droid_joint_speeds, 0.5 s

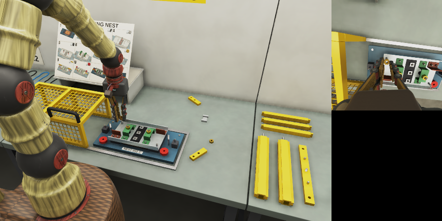R joints 4 -6 35 112 0 38 -11, 449 -30 910, 0 0 -100, 11 -99 0, 16. Torso joints 157. Camera -364 -461 1603, 77 22 -60, 25 -97 -2

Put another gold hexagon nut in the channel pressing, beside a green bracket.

[0.00, 0.04, 0.04, -0.01, 0.00, -0.07, 0.00, 0.93, 0.000]
